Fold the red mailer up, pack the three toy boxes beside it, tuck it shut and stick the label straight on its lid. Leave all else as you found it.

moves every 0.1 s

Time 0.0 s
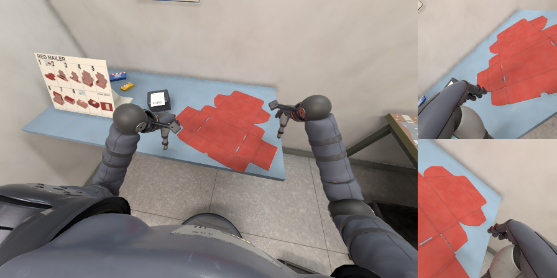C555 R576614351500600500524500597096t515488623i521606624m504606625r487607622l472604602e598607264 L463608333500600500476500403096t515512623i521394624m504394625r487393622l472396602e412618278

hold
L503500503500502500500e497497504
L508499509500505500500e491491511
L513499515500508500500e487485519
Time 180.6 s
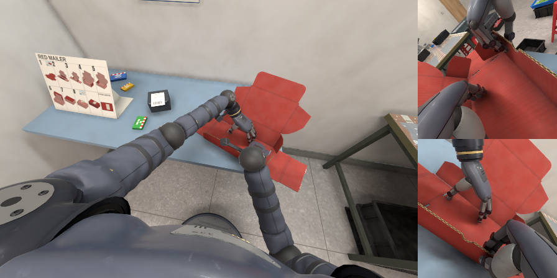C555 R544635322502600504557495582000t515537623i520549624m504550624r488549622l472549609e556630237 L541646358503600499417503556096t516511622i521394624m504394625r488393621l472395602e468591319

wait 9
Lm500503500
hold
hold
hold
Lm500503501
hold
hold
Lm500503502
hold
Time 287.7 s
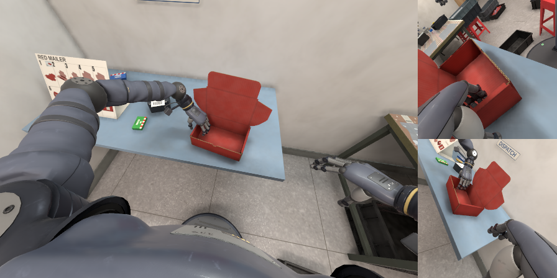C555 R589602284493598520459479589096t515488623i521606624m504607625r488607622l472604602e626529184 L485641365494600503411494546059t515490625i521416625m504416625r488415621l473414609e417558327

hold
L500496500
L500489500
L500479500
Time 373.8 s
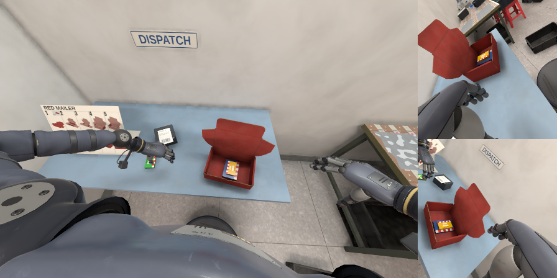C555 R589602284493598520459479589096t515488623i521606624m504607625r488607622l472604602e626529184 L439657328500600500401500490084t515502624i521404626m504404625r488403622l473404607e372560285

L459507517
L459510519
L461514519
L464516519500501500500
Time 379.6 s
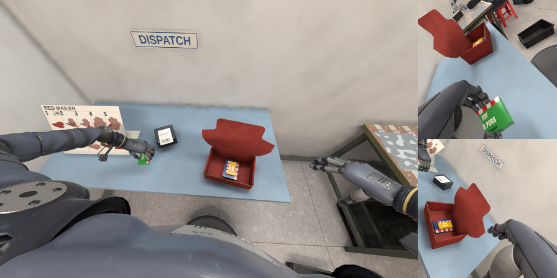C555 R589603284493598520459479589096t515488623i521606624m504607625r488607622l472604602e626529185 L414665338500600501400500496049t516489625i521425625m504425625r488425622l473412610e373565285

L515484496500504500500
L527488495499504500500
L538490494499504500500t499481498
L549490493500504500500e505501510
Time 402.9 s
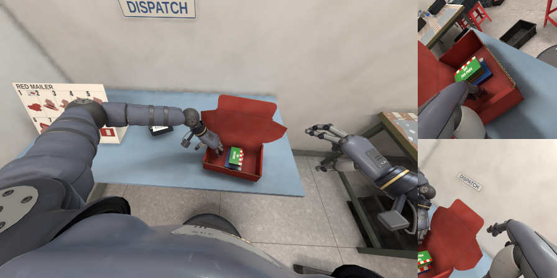C555 R579585306471576558475436572096t516488623i524606624m506607625r490540566l478539560e632539193 L498648336485599504405484525096t515513623i521396625m504394626r487393621l472396602e412571322

R505473532517513511500
R512476532515516509500
R518483530512520508500
R522490528509523506500
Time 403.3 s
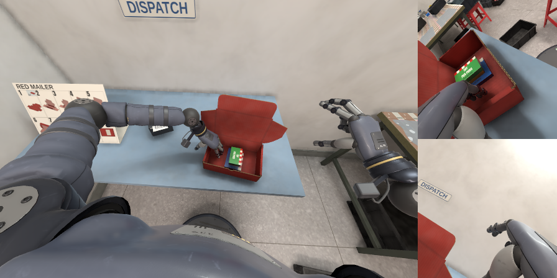C555 R584574320478557579501419559096t515488623i524606624m506607625r490540566l478539560e636546203 L498648336485599504404484525096t515513623i521396625m504394626r487393621l472396602e412571322

R525499525504525504500
R527507521499526502500e506514533 Le500501500
R528516517493526500500
R527523516487528498500
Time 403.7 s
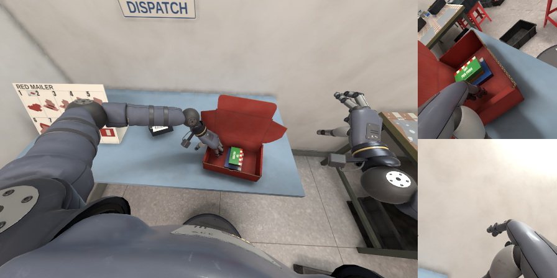C555 R596577329505557582524420554096t515488623i524606624m506607625r490540566l478539560e638552216 L498648336485599504404484525096t515513623i521396625m504394626r487393621l472396602e412571322

R519529513481525496500e501506549
R509527512478520495500
R498520515477514495500e495497555
R485511520479508498500
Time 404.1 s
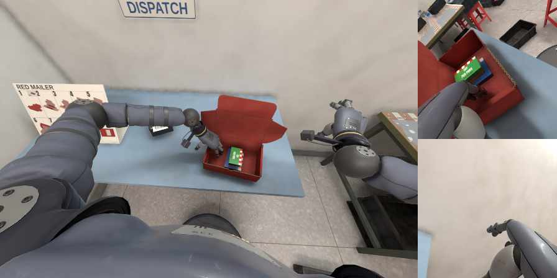C555 R602589334530577556538436567096t515488623i524606624m506607625r490540566l478539560e637554237 L498648336485599504405484525096t515513623i521396625m504394626r487393621l472396602e412571322

R474498526483503500500e487488557
R464489530485498503500
R456481531488495505500e480481550 Le500501499
R452477528491494507500
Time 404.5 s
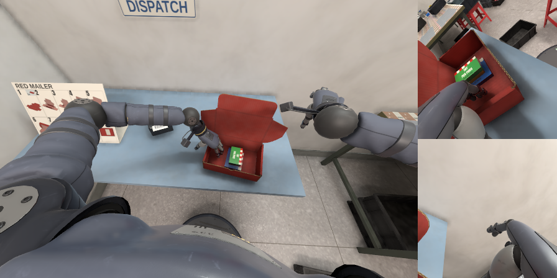C555 R587585346528588538539454580096t515488623i524606624m506607625r490540566l478539560e630547260 L498647336485599504404484525096t515513623i521396625m504394626r487393621l472396602e411571322

R450475523492493507500e477479540
R450475517492492507500e476477534
R452475513493492506500
R456478508494493505500e478481524
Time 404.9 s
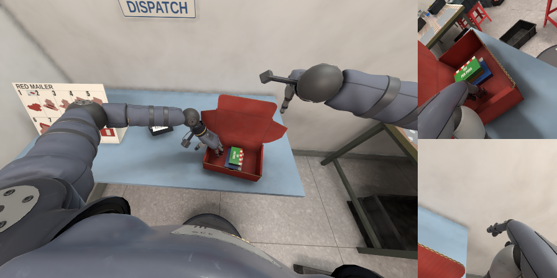C555 R566575353515594529534467588096t515488623i524606624m506607625r490540566l478539560e620539275 L498648336485599504405484525096t515513623i521396625m504394626r487393621l472396602e412572322

R460480505495493504500
R465483502496494504500e483484515
R471487500496495503500
R479489499497496502500
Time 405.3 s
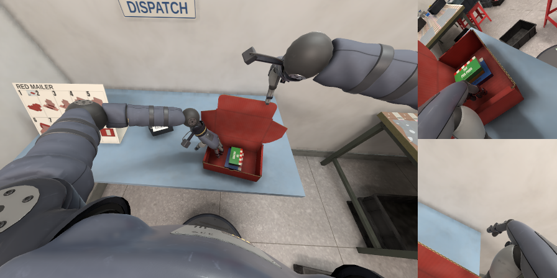C555 R550568354508597523527475593096t515488623i524606624m506607625r490540566l478539560e612532283 L499648336485599504405484525096t515513623i521396625m504394626r487393621l472396602e412572322

R486493499498497502500e493493505
R493496499
hold
R499500500
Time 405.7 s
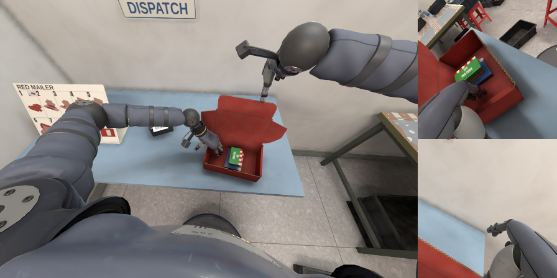C555 R546567354506597522525478594096t515488623i524606624m506607625r490540566l478539560e610531284 L498648336485599504405484525096t515513623i521396625m504394626r487393621l472396602e412572322

hold
R500500500
hold
hold
R501500498
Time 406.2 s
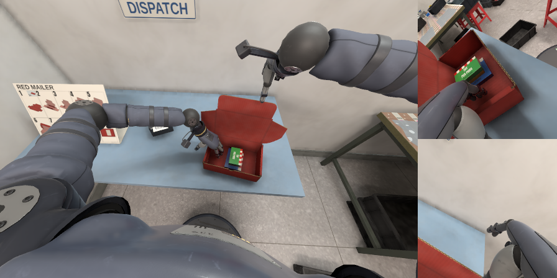C555 R546567354506597522525478594096t515488623i524606624m506607625r490540566l478539560e610531284 L499648336485599504405484525096t515513623i521396625m504394626r487393621l472396602e412572322

hold
hold
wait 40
R500503499499500500500t500510501i500492501m500494500
R500507499t500517501i500485501m500487500 L500501500
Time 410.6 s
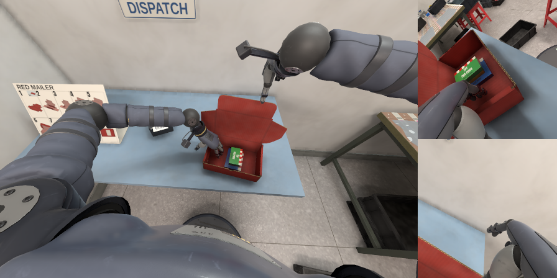C555 R546567353506598521525478594096t516490623i524604625m506606625r490540566l478539560e610531284 L498648336485599504404484525096t515513623i521396625m504394626r487393621l472396602e412572322

R500511499498500501500i500486501m500487500 L500503500
R500514499497500501500t499513500i500489500m500488500 L500505500
R500516500497500501500t499514500i500489500m500488500 L500505500
R500517500497500501500t500514500i500489500m500488500 L501505500
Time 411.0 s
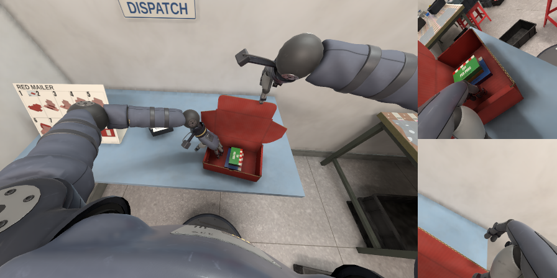C555 R546573353505598518525482595064t515509624i523587626m506589625r490540566l478539560e611534285 L498650336485599504405484525096t515513623i521396625m504394626r487393621l472396602e412573322

R499518499497500501500t500507500i500489500m500488500 L501505500
R499518499497500500500t500503500i500495500m501490500 L501505500
R499516499498500500500t500502500i500495500m501495500 L500505500
R500515499498500501500m500496500e500504500 L499506500
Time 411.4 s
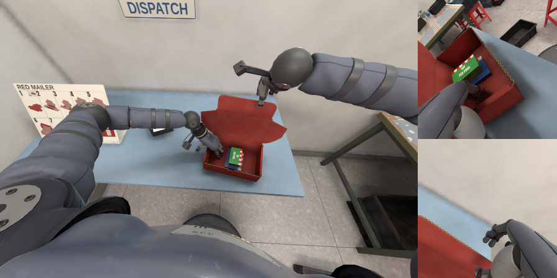C555 R546580353504599514525486596044t515517624i523577626m507576625r490540566l478539560e611538286 L499652336486599504404485525096t515513623i521396625m504395625r487393621l472396602e413574322

R500512499498500501500t501507499i500494499m500497499r500500499l501500499 L499507500
R501508500t500501500i500499500m500499500r501500500l501500500 Lm499498500
R500505501499500500500t500507499i500496499m500497499r500500499l500500499 L499507500m499497500
Rt499498501i500502501m500500501r500500501l500500501
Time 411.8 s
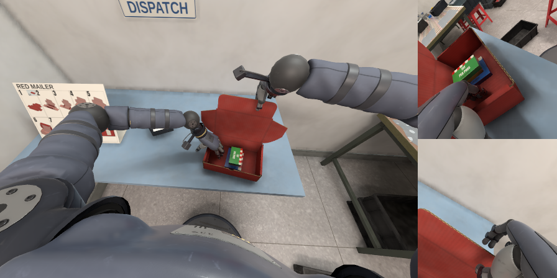C555 R546584352503599512526488596037t515521624i523573625m506574625r490540566l479539559e611538286 L500651337487599504404487525096t515513623i521396625m505396625r487393621l472396602e412574322

Ri500501500
L498506500m499495501
Rt500498500m500501500 L498506500500500503500m498495501
Rl500500499 Lm498495501
R501501502 Lm498494500
R501501503 Lm498494500
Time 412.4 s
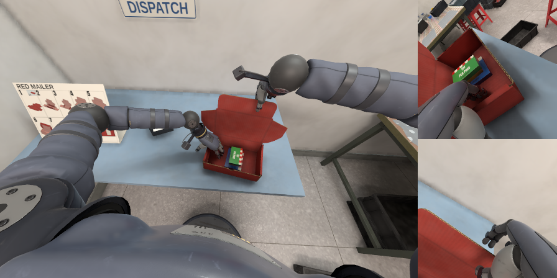C555 R546584353503599512526488596040t515519625i523574625m506575625r490540567l478539560e611538286 L500651337487599504404487525096t515513623i521396625m504395625r487393621l472396602e412574322

L499507500500500503500
Lm498493500
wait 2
Lm498492500
Rt500502500i500499500m500498500
Rt500506500i500495500m500495500
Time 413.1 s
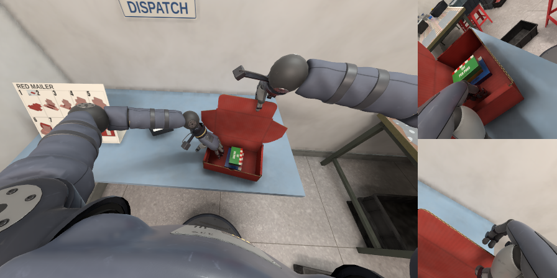C555 R546584353503599512526488596039t515520625i523573625m506574625r490540567l478539559e611538286 L499651337488599505404487526096t515513623i521396625m504395625r487393621l472396602e412574322

Lm498491500
Rt500505500i500495500m500495500
Rt500505500i500495500m500495500
Rt500504500i500495500m500495500
